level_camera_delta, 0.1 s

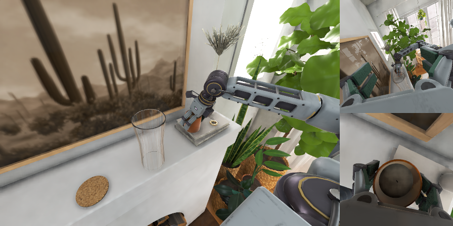R 108 387 505, -23 93 29, 78 0 63, 89. L -238 -19 138, 86 7 51, 50 12 -86, 112. Camera 473, 0 56 83, 100 -1 0

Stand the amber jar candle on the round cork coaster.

R500500500500500500459 L500500500500500500500
